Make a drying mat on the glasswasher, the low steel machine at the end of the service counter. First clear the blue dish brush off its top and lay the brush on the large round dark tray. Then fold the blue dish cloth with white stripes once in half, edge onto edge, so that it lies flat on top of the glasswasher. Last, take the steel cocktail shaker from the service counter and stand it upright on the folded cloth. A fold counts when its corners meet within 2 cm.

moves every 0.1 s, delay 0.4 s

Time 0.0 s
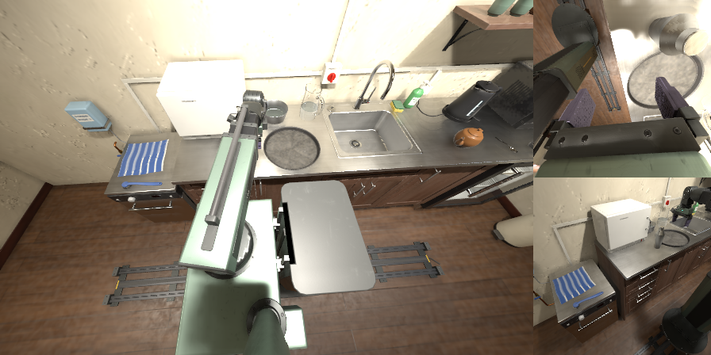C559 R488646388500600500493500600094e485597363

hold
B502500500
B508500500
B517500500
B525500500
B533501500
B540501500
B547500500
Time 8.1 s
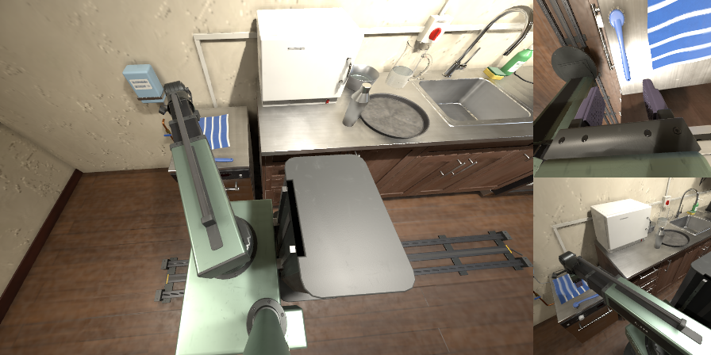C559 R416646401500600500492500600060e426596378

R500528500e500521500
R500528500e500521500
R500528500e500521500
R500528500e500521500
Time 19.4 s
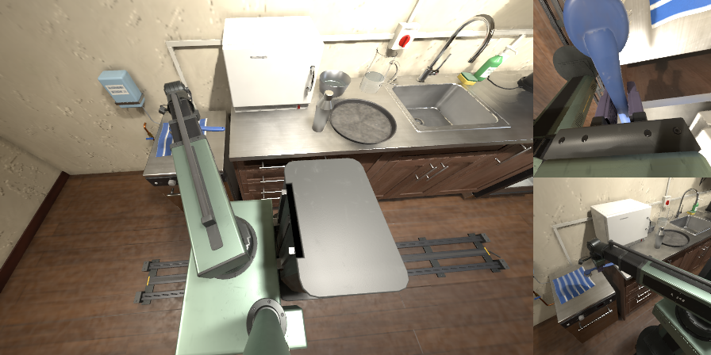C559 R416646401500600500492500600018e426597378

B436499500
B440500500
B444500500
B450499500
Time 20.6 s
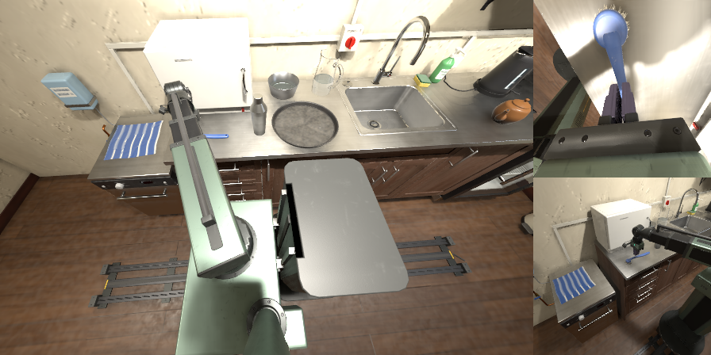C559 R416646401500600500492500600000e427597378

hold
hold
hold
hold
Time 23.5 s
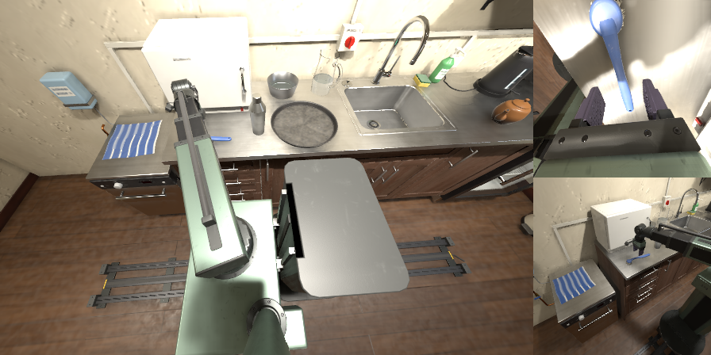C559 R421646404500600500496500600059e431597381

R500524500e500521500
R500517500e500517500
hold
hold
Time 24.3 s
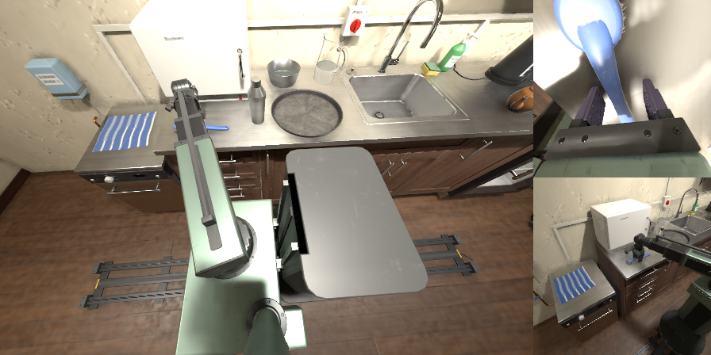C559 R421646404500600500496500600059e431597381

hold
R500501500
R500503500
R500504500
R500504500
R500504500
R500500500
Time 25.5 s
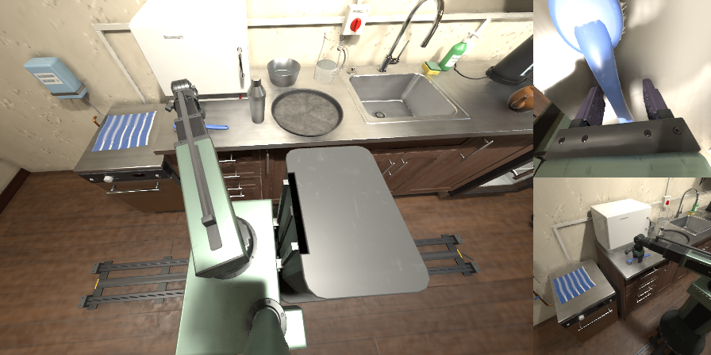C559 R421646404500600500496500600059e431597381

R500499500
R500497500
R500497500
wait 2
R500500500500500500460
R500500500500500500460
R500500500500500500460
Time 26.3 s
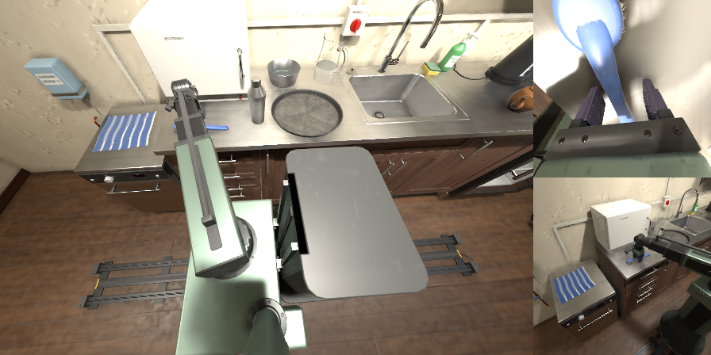C559 R421646404500600500496500600059e431597381

hold
R500500500500500500460
R500500500500500500463
hold
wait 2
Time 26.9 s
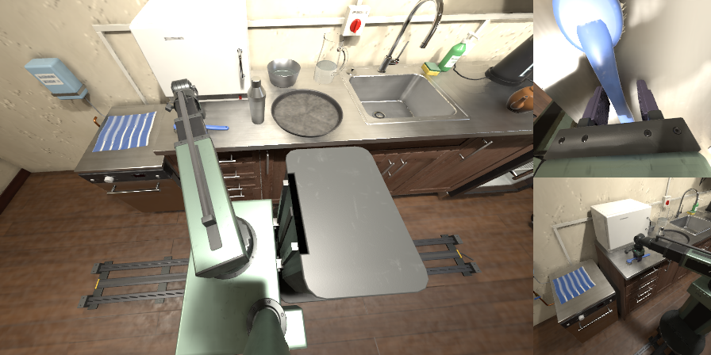C559 R421646404500600500496500600030e431597381

hold
hold
hold
R500498500
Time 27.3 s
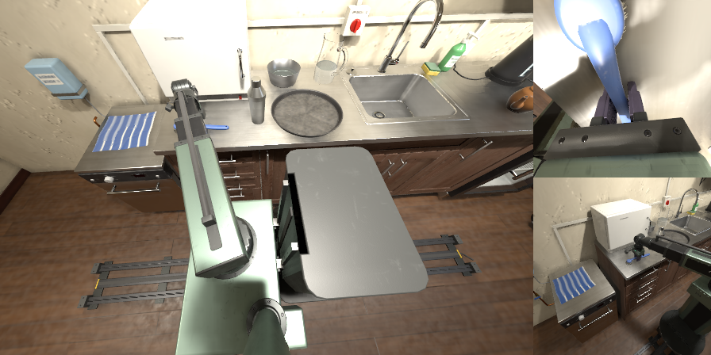C559 R421646404500600500496500600019e431597381

R500493500e500493500
R500485500e500485500
R500477500e500480500
R500473500e500478500
R500473500e500478500
R500476500e500479500
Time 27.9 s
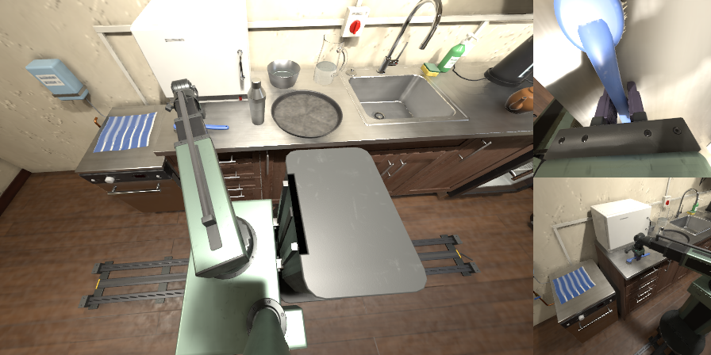C559 R421646404500600500496500600019e431598381

R500482500e500482500
R500491500
hold
hold
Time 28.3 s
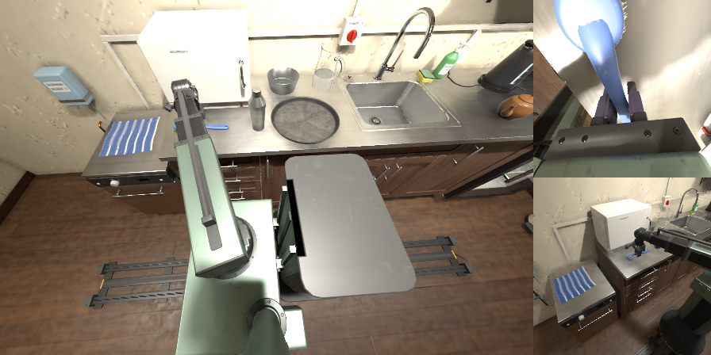C559 R421646404500600500496500600019e431599381

R513501491
R527500481
R537499475
R542500474
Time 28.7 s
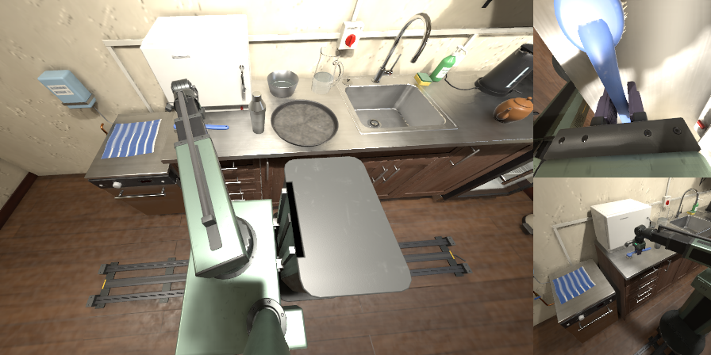C559 R421646404500600500496500600019e431597381

R546500475
R548500478500499499500
R550500483
R551500487
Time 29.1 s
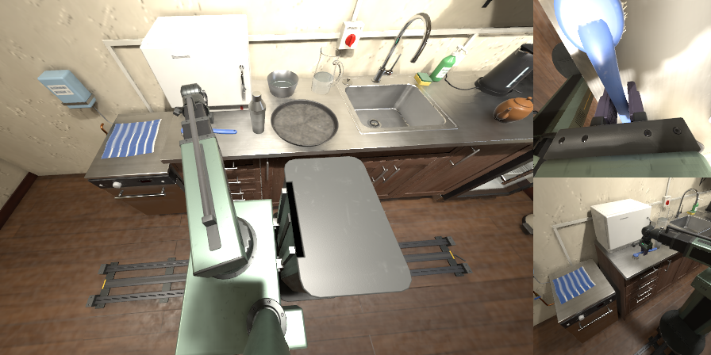C559 R434646396499600500496500600019e440597373

R552500490
R553500492
R553500494
R553500495
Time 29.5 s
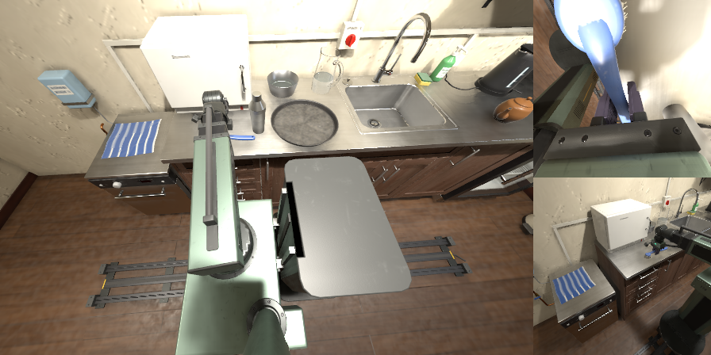C559 R458646386499600500495500600019e462597361

R553500498500499499500
R553500501
R553500505
R553500510
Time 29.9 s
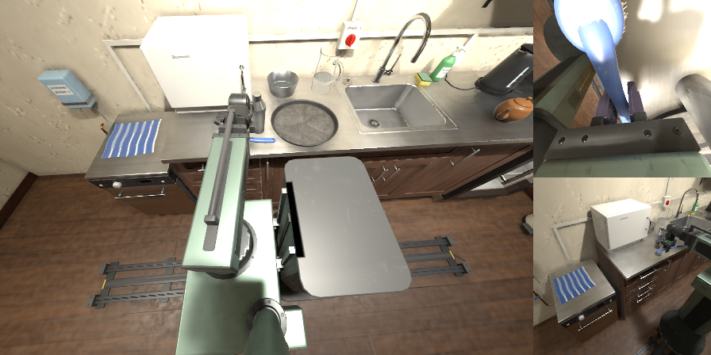C559 R479646384499600500495500600019e475597359

R552500515
R550500519
R549500523
R547500527500499499500
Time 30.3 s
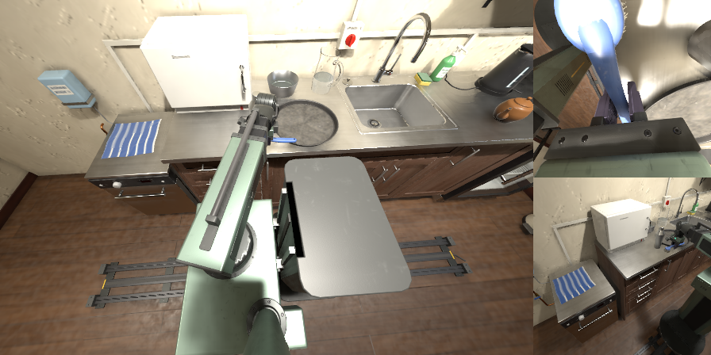C559 R502646384499600500494500600019e494597359

R543500532
R539500537
R533500543
R526500547
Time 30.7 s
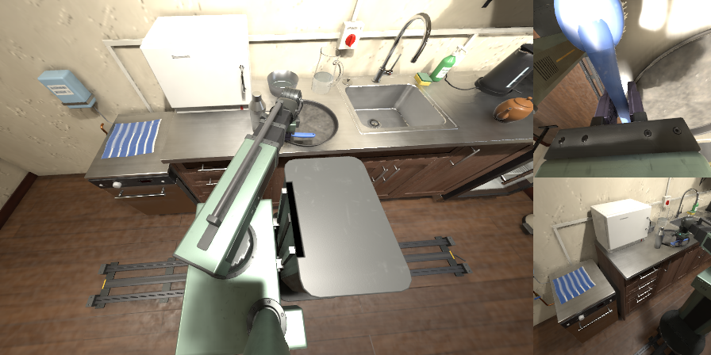C559 R523646393499600500494500600019e512597368

R520500550
R515500550501499500500
R510500544
R505500534
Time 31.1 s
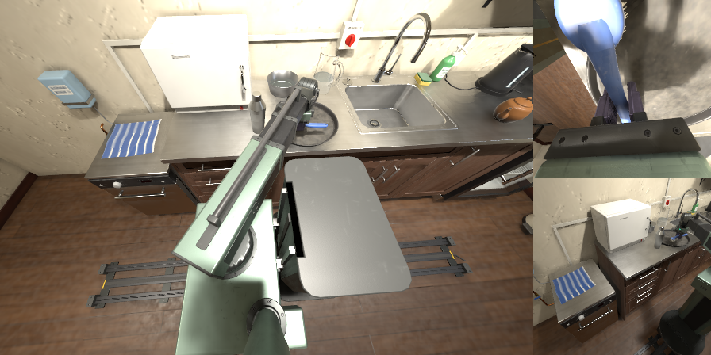C559 R540646412500600500493500600019e530597390

R502500518
R501500506
hold
hold
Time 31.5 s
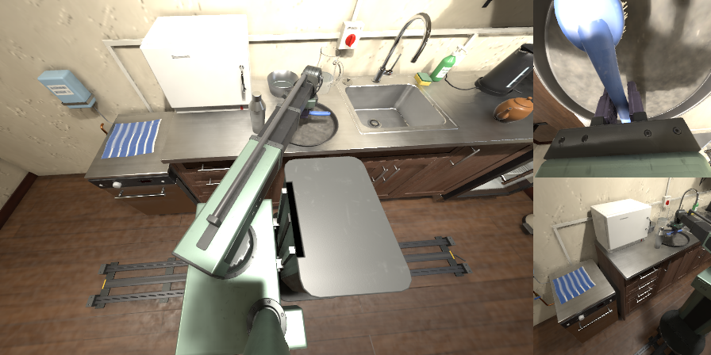C559 R545646431500600500493500600019e535597408

R500501499
R500505499e500506500
R500513500e500513501
R500521501e500519501
R500525500e500522501
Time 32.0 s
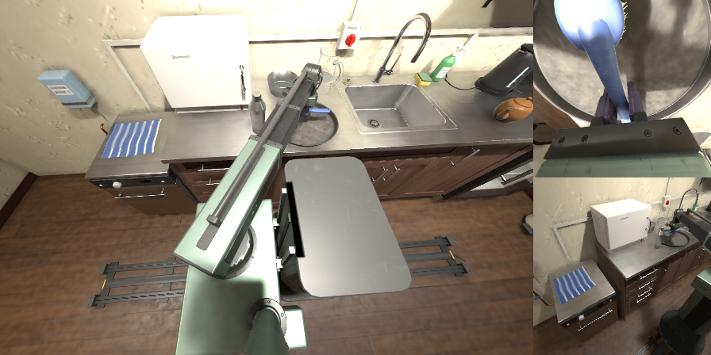C559 R545646433500600500493500600019e535597409

R500525500e500522500
R500521500e500521500
R500514500e500514500
hold
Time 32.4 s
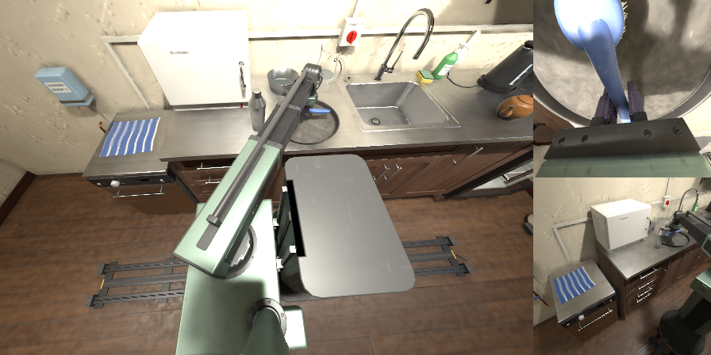C559 R545646432500600500493500600019e535597409

hold
hold
hold
hold
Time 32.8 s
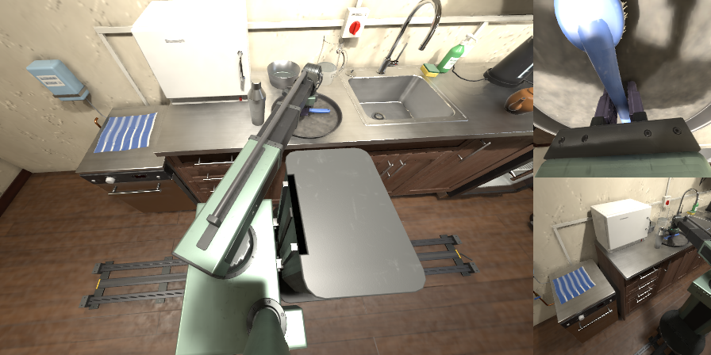C559 R545646432500600500493500600019e535597409

hold
R500502500
R500503500
R500503500
R500502500
R500500500
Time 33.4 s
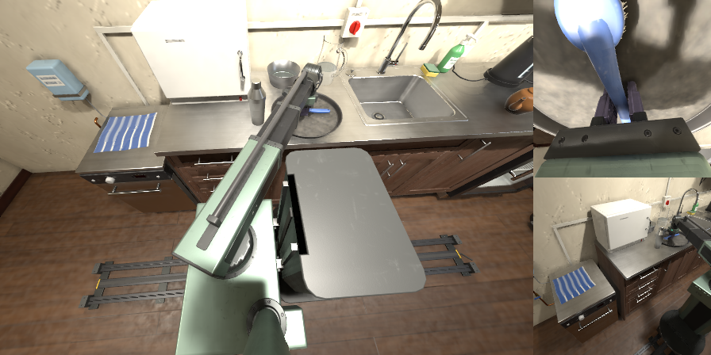C559 R545646432500600500493500600019e535597409

hold
hold
hold
hold
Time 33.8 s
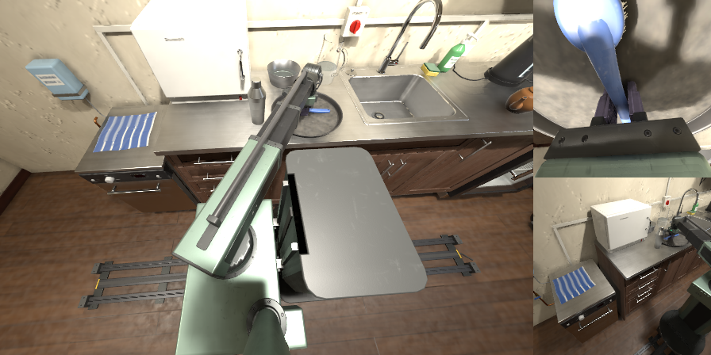C559 R546646433500600501493499600019e535597409

R500500500500500500531
hold
hold
hold
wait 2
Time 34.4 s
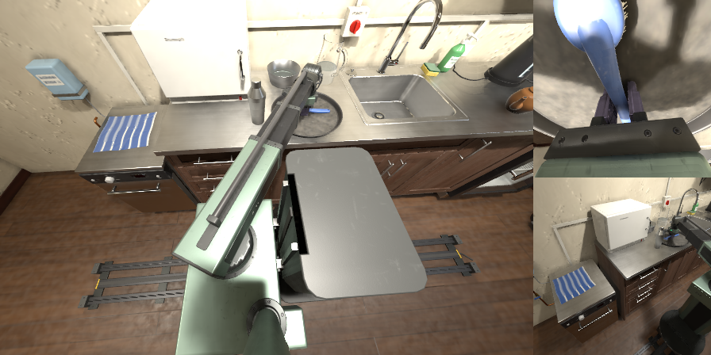C559 R545646432500600501493499600019e535597409

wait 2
R500498500
R500493500e501493500
R500485500e501485500
R500478500e501480500
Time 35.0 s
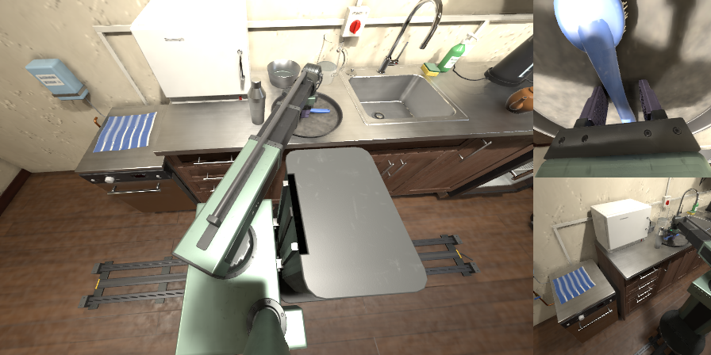C559 R545646432500600501493499600050e535597409

R500474500e500478500
R500473500e500478500
R500476500e500478500
R500482500e500482500
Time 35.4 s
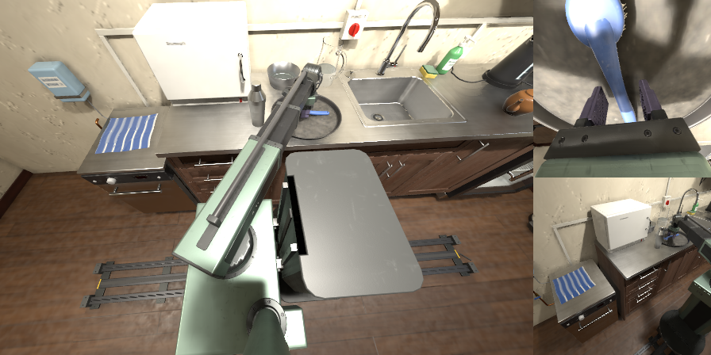C559 R545646432500600501493499600050e535599409

hold
hold
R499501498500500500480
R492500486
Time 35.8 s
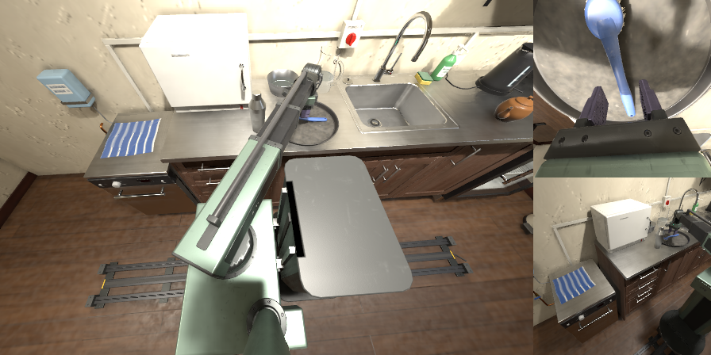C559 R545646432500600501493499600050e535598409

R484500471
R478499460
R475500455
R474500453
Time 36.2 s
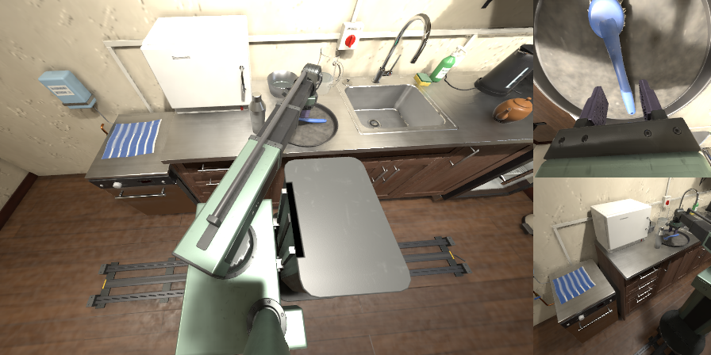C559 R545646431500600501493500600050e535597409

R473500452
R474500452
R475500454
R478500461
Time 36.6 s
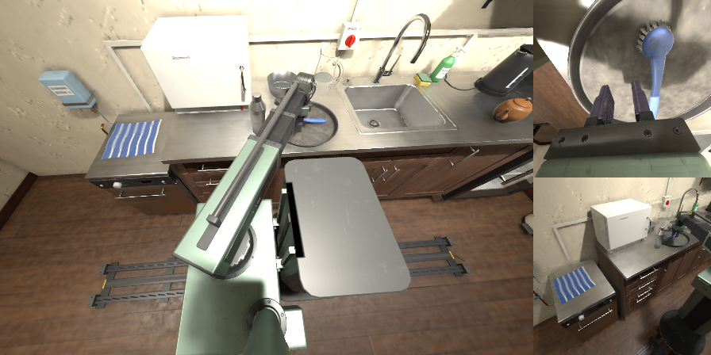C559 R534646411501600501493499600030e523597387

R483500470
R492500484
R498500495
hold
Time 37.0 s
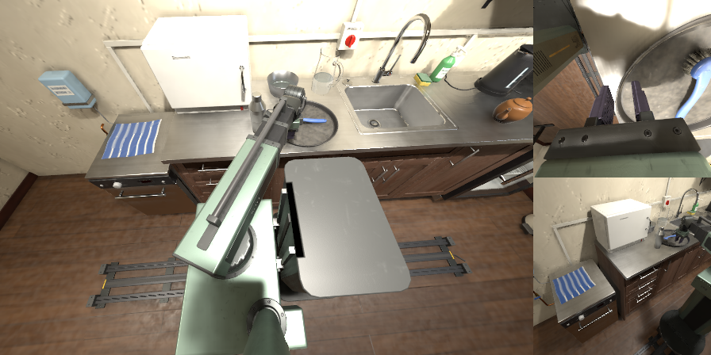C559 R524646393501600501493499600030e515597371

hold
B502500500
B509500500
B519500500
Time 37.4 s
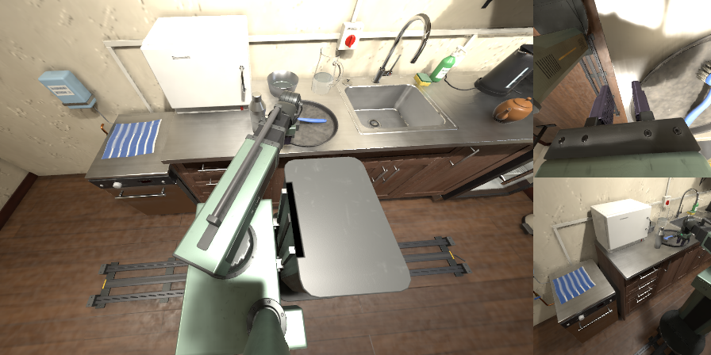C559 R520646387500600501493499600030e511597363

B529500500
B537500500
B545500500
B552501500
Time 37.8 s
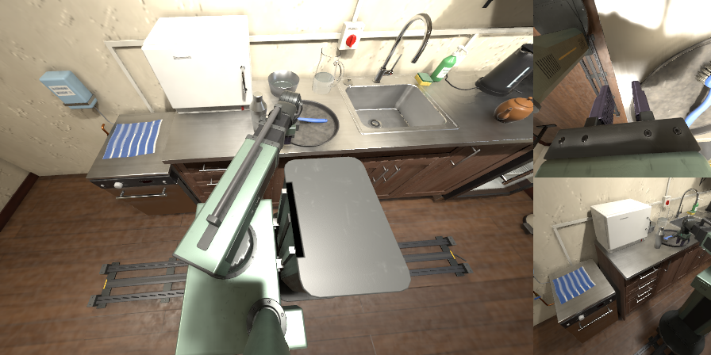C559 R520646387500600501492499600030e511597363

B558501501
B563500501
B565500500
B567501500
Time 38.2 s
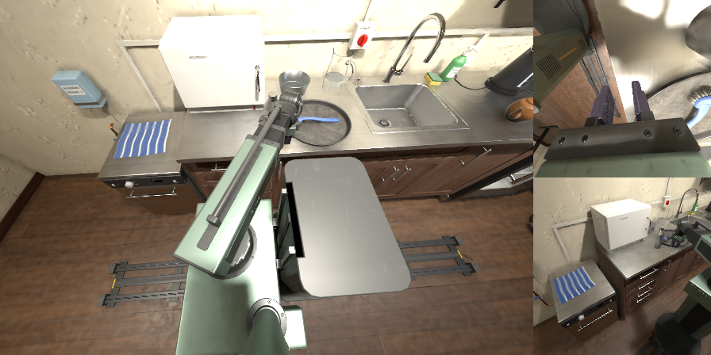C559 R520646387500600500492500600030e511597363

B567501500
B566500500
B563500501
B559501501
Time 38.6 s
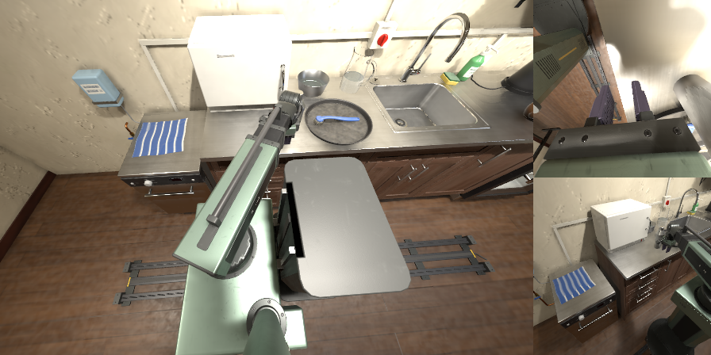C559 R520646387500600501493499600030e514597363

B553501500
B547500500
B540500500
B531500500
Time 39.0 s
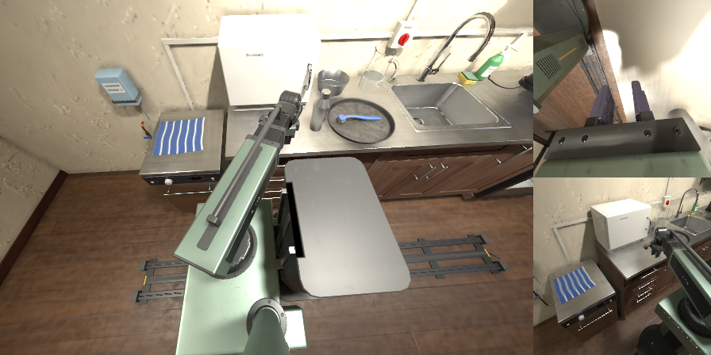C559 R520646387500600501493499600030e514597363

B522500500
B513500500
hold
hold
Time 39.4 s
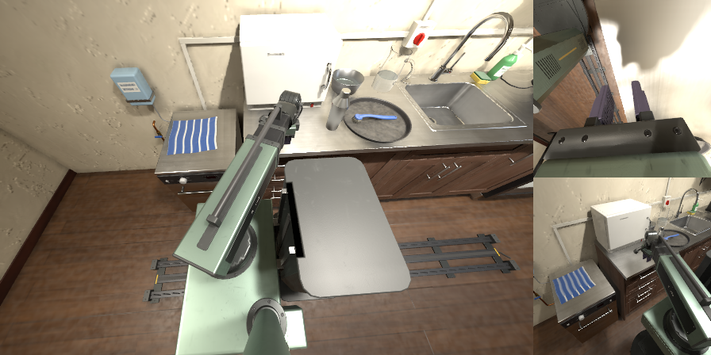C559 R521646387500600501493499600030e513597363

hold
hold
hold
hold
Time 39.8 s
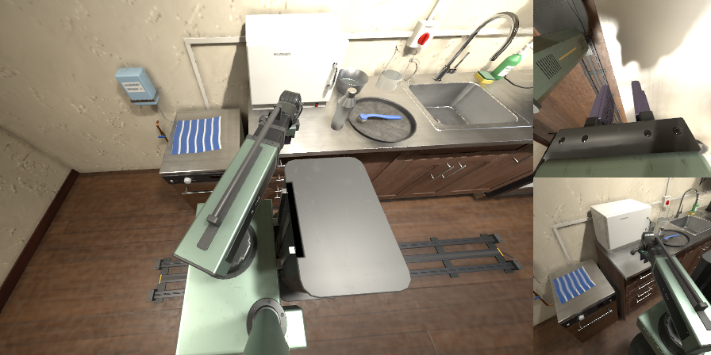C559 R520646387500600501493499600030e511597363

R486500506500503500500
R472500513500506500500
R462500518500508500500
R457500521500509500500
R455500522500510500500
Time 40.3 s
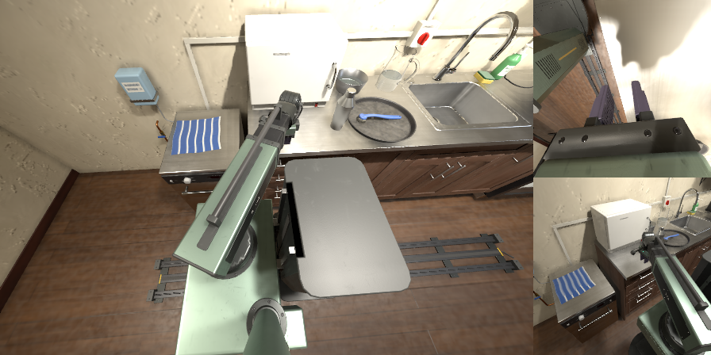C559 R520646387500600501493499600030e509597364

R455500522500510501500
R454500521500510501500
R454500521500510501500
R454500522500510501500
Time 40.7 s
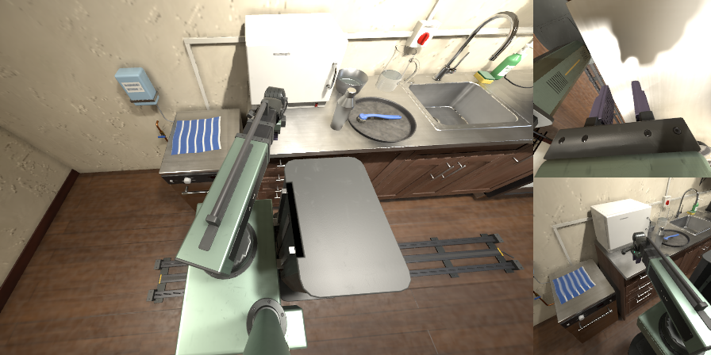C559 R505646394501600500504500600030e498597369

R455500522500509501500
R455500522501509501500
R454500522501510500500
R454500522500510500500
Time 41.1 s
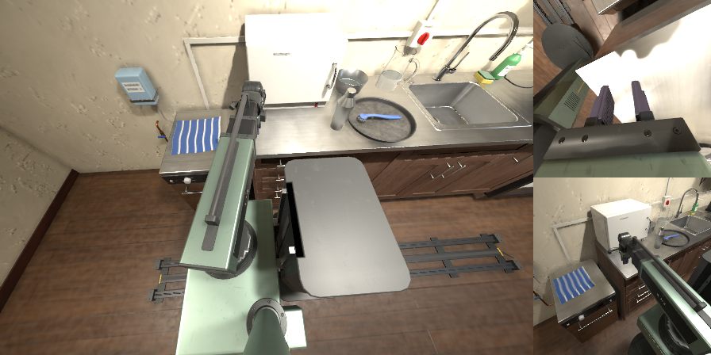C559 R485646403501600500519500598030e482597378

R454500522500510501500
R455500522500510501500
R454500522500510501500
R454500522500510501500
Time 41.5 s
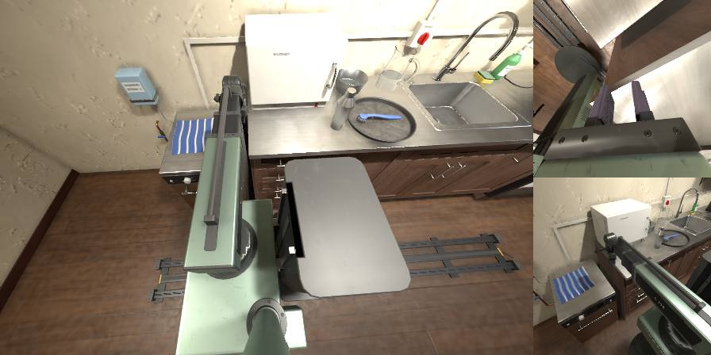C559 R465646413501600500534499594030e466597388

R456500521500509501500
R463500518500508501500
R471500514501506500500
R484500508501503500500
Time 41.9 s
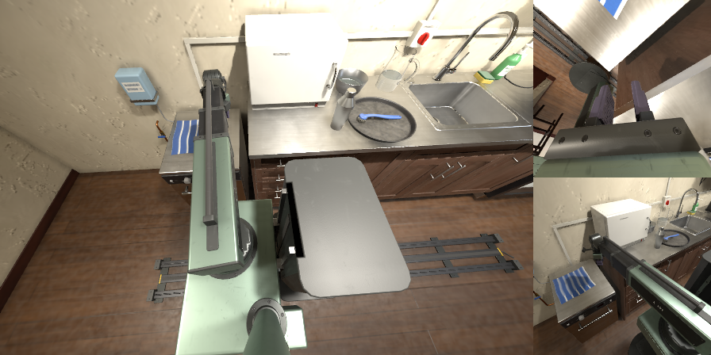C559 R445646423501600500548500588030e449597398

R495500503
hold
hold
R500501500
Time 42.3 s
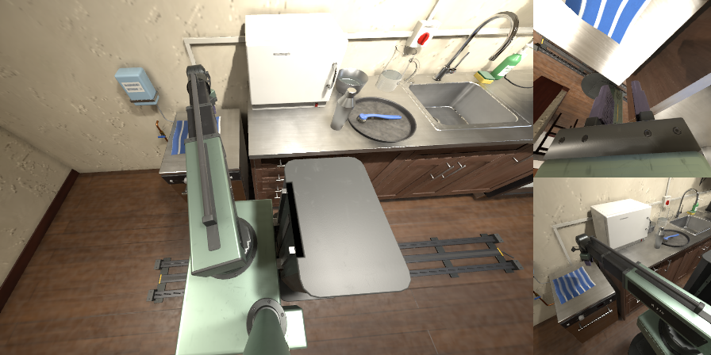C559 R428646430501600500558500582030e435597406

R500505500e500505500
R500510500e500510500
R500514500e500514500
R500519500e500518500
R500523500e500521500
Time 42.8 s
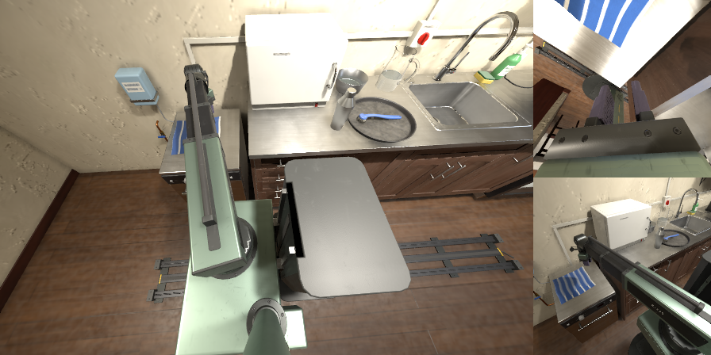C559 R427646431500600500559500581030e434598407

R500527500e500522500
R500528500e500522500
R500528500e500521500
R500527500e500521500
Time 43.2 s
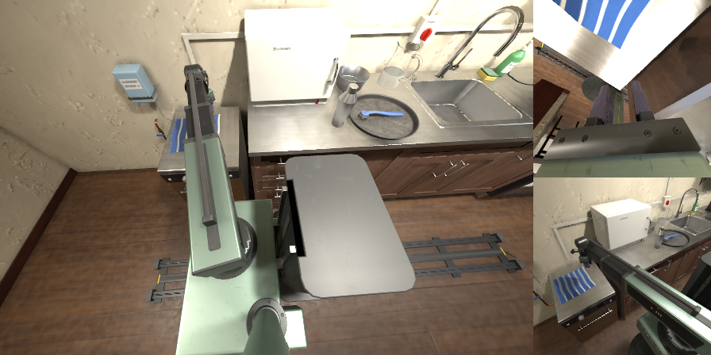C559 R427646431500600500559500581030e434597407

R500529500e500521500
R500528500e500521500
R500528500e500521500
R500528500e500521500
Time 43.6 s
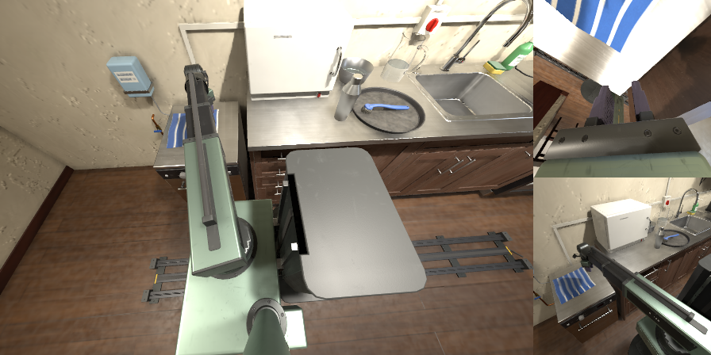C559 R427646431500600500559500581030e434597407

R500528500e500521500
R500529500e500521500
R500528500e500521500
R500528500e500521500
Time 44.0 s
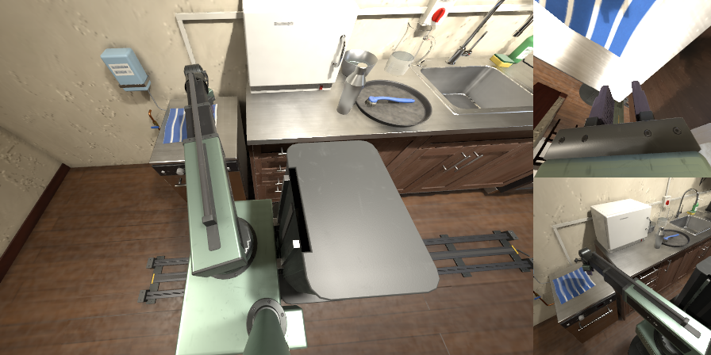C559 R427646431500600500559500581030e434597407

R500528500e500522500
R500528500e500521500
R500528500e500521500
R500528500e500522500
